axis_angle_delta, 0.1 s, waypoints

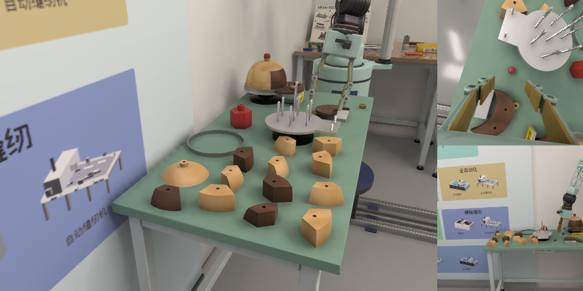R 633 -169 87, 18 -18 -97, -15 -98 15, 86. Base. Camera 1923 -397 512, -90 -12 -43, -12 99 -2

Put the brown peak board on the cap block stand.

position: -1.4 0.2 0.0; rotation: -0.12 0.26 0.96 21.7
base: 0.0 0.1 0.0
